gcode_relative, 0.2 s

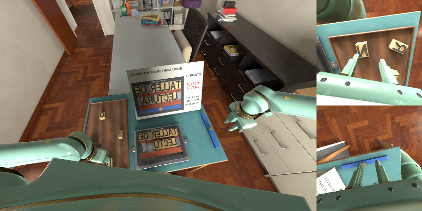R 400 -299 130, 0 0 -100, -96 -30 0, 30. L 181 285 67, 1 0 -100, 5 100 0, 53. Base. Camera 114 10 655, 56 8 -83, 13 -99 0

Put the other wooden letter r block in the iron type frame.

T2 G91 G1 X-22.6 Y45.9 Z-0.3 A-0.1 B-0.2 C-5.3 S52.7
